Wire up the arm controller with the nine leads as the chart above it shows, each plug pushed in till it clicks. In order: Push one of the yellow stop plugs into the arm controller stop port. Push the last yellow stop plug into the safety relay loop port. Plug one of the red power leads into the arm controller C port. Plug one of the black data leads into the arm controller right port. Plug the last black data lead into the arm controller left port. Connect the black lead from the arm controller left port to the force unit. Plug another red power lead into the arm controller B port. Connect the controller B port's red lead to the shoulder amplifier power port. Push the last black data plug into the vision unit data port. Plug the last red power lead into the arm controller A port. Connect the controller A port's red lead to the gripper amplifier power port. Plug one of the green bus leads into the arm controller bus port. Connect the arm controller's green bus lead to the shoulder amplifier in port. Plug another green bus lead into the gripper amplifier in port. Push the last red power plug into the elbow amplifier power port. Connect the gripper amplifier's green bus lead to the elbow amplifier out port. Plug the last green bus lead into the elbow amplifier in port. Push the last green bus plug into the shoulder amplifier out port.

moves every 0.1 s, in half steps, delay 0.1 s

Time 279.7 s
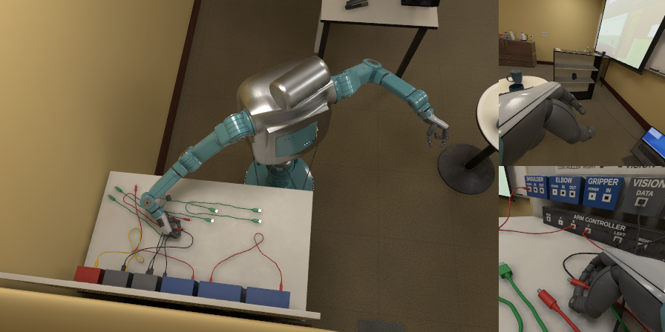C567 R398945353556583497508491401003t518531606i519555607m506543574e418888421 L690887432497564424400500504017t515475624i515431625m506457574e626879527

R500502500t502520490i504483488m500500497
Rt501515493i503486491m500500497
Ri503486491m500500497
Rt502516492i504484490m500500497
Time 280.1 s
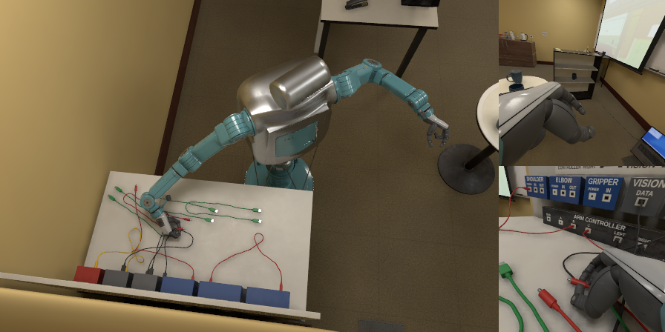C567 R398945353556583497508491401000t518534606i519555608m507544570e418888421 L690887432497564424400500504017t515475624i515431625m506457574e626879527

Rt502518490i504482488m500500497
Rt502519489i504481487m500500497
R500488500m500500497
R501464498i504480486m500500497
R501448498t502518490i504481487m500500497
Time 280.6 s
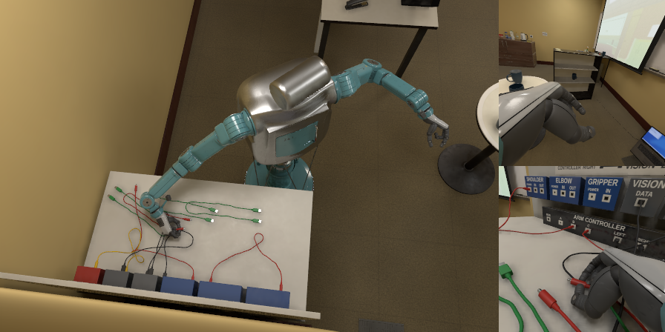C567 R398943353556583497508491401000t517534606i519555609m507544566e418888423 L690887432497564424400500504017t515475624i515431625m506457574e626879527

R500448500t502515491i503484489
R500462500t502517490i503483487m500501498
R500482500t502519489i504481486
Rt503518489
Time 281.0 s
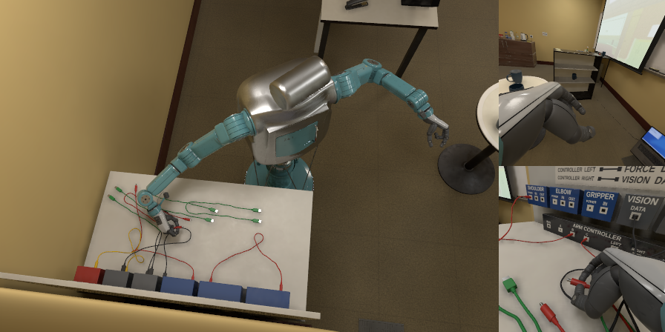C567 R398934353556583497508491401000t517534606i519555609m507544563e417888427 L690887432497564424400500504017t515475624i515431625m506457574e626879527

Rt502514492i503485490m500501499
Rt501510495i502489493m500501498
Rt501509495m500501499
hold
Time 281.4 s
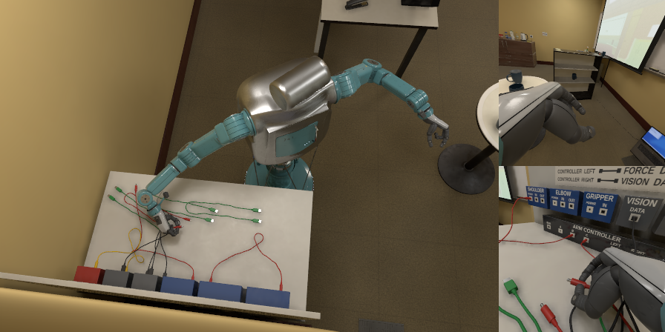C567 R398934353556583497508491401001t517534607i519555609m507545562e417888427 L690887432497564424400500504017t515475624i515431625m506457574e626879527

Rm500500501
hold
hold
R520498490500510500500e509510522
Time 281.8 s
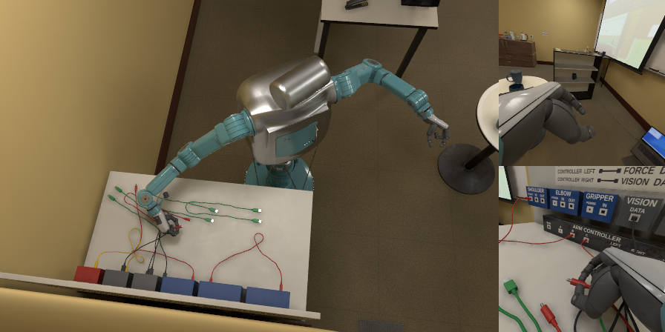C567 R398934353556583497508491401001t517534607i519555609m507546562e417888427 L690887432497564424400500504017t515475624i515431625m506457574e626879527

R541494478502522501500e525528544
R560486472502534501500
R572476467502544501500t502511494i502487492
R577468465502550501500t502513492i502486490
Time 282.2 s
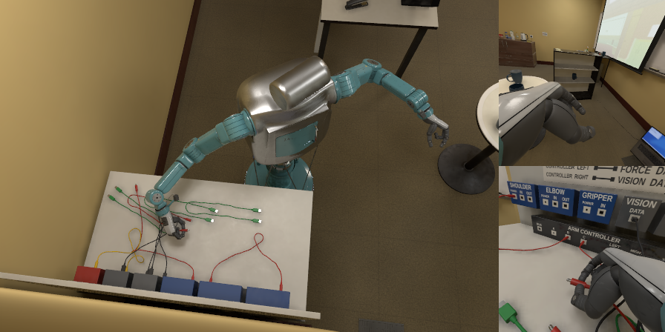C567 R409931347553584486485493401001t517534607i519555609m507546562e424895438 L690887432497564424400500503017t515475624i515431625m506457574e626879527

R578466463502552501500t502515491i503484489
R576466462503552499500t503517490i504483487e563538515
R576468462501552498500t503519489i504481486e574544493
R574476462501552498500t503520488i505480485e585548474
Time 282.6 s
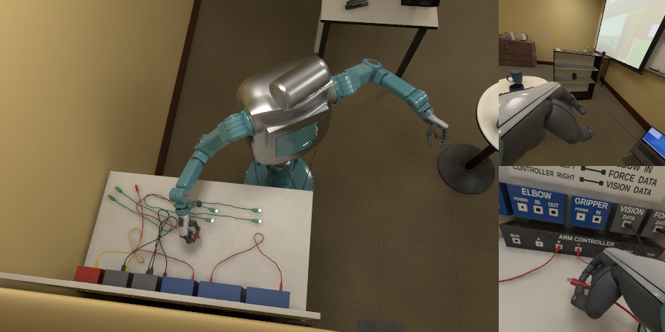C567 R425924338544584469449495414001t518534606i519555609m507546562e437903442 L690886432497564424400500503017t515475624i515431625m506457574e626878527

R571484458503552499500e582542462
R570492456503552499500e572530455
R568502455502552501500e566520453
R566514453503552499500e565516446
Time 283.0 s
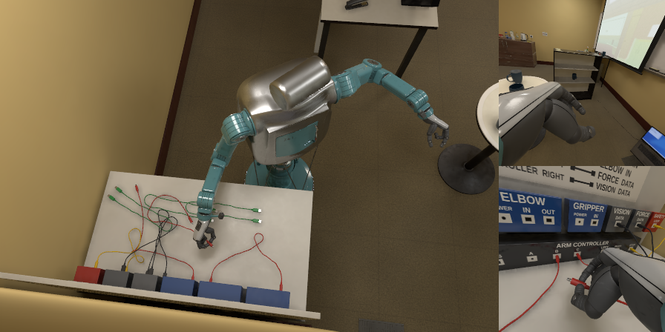C567 R440922329530584456421497439000t517534607i519554609m507546562e453910433 L690886432497564424400500503017t515475624i515431625m506457574e626878527

R563522449503552499500e560510436
R558532446503552499500e547502429
R551540441503552499500e535492421
R542546436503552499500e527482408
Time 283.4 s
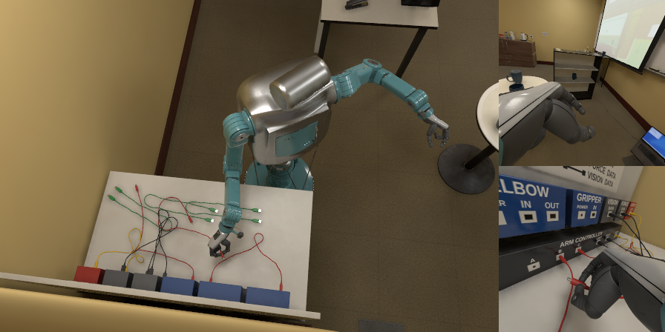C567 R453929317513585449404499473000t518534607i519554609m507546562e464911418 L690886432497564424400500503017t515475624i515431625m506457574e626878527

R536548430503550499500e522472396
R523540430501546498500e527462395
R510530432501538498500e529456402
R502516444501524498500e522460423
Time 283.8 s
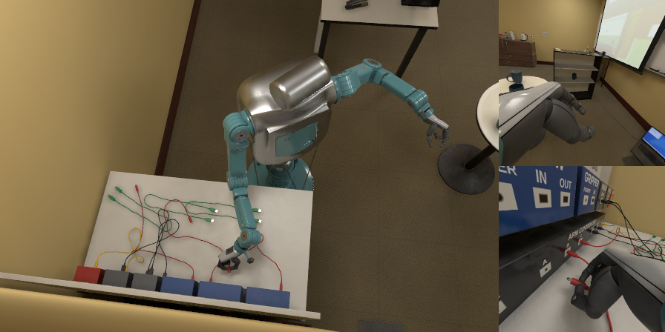C567 R457938302496586448400500507000t518534607i519554609m507546562e470903397 L690887432497564424400500504017t515475624i515431625m506457574e626878527

R498508457501512498500
R497502476
Rt502516490i504484488
Rt501514492i503486490
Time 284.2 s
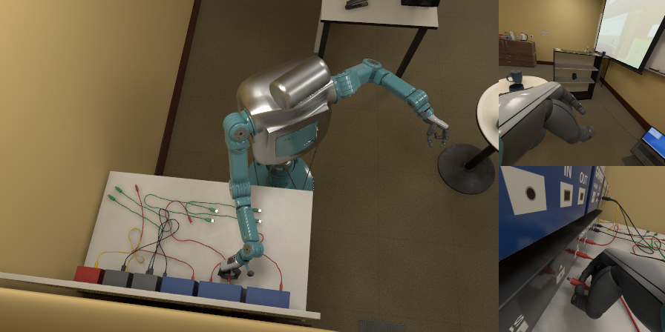C567 R457938296494586449401501512001t518534607i519554609m507546562e472899389 L690887432497564424400500504017t515475624i515431625m506457574e626878527

Rt501509495i502490494m500500499
hold
Rm500499500
R499502497499504502500i502490493m500500501
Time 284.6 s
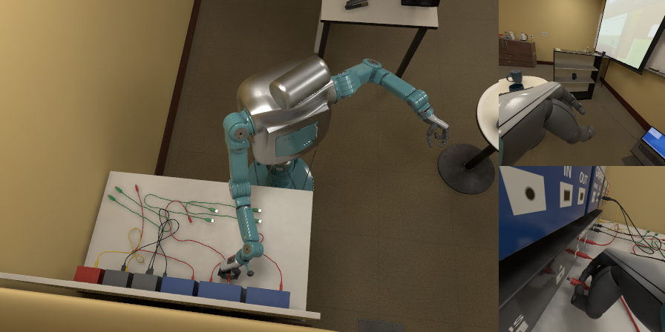C567 R457938296494586449401501512001t518534607i519554609m507545562e472899390 L690887432497564424400500504017t515475624i515431625m506457574e626878527

R500500494499510502500
R504498489500510500500
R503500486
R500500487
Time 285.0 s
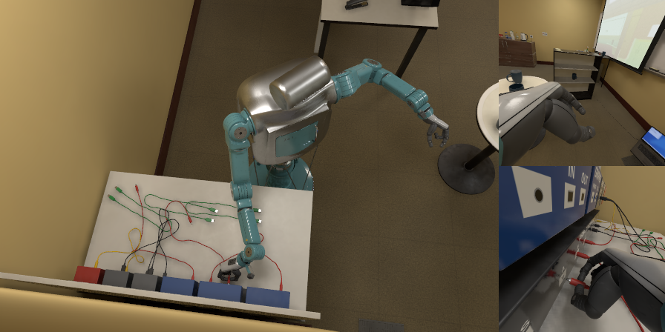C567 R457938294491586449402500518001t518534607i521555609m507545563e474896386 L690887432497564424400500504017t515475624i515431625m506457574e626878527

R499500491
R497500495
R499500496
R500498494
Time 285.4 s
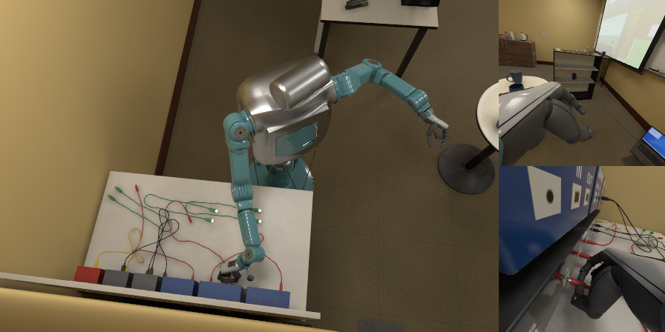C567 R457939293491586449402500518001t517534607i521555609m507545563e474895385 L690887432497564424400500504017t515475624i515431625m506457574e626878527

R500496494t502511494i500489493
R498494493t503513492i500487491
Rt503515491i501485490
R499498497t503517490i504484489
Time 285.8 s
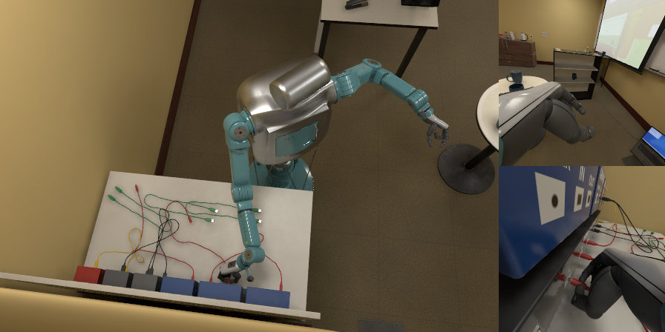C567 R457938292491586449402500517001t517534607i519555609m507545563e474895384 L690887432497564424400500504017t515475624i515431625m506457574e626878527

Rt503518489i504482487
Rt503520487i504481485
Rt504520487
R499498497
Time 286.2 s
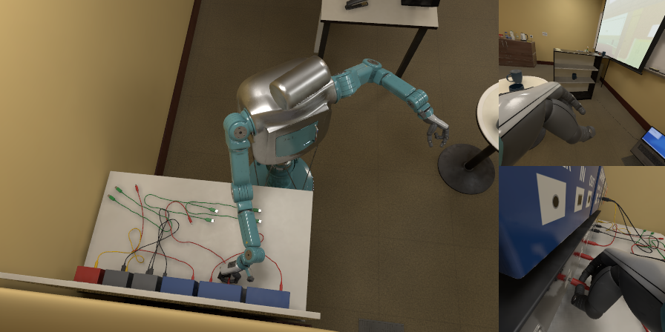C567 R457938292491586449402500517001t517534607i519555609m507545563e474895384 L690887432497564424400500504017t515475624i515431625m506457574e626878527

R497496495
R498494493
R497494489
R497492484
R498490480
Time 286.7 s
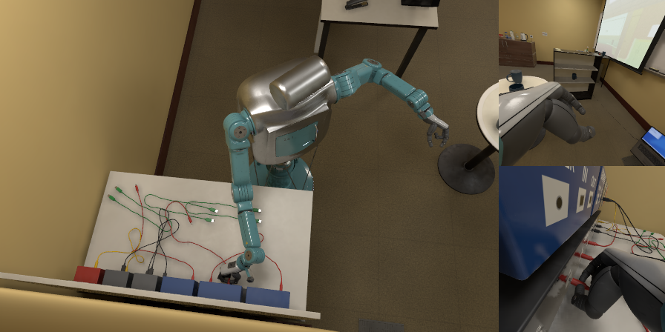C567 R457938291491586450402500518001t517535607i519555609m507545563e475894383 L690887432497564423400500504017t515475624i515431625m506457574e626878527

R499492478
R499492478
R500490481
R500492481497500501500
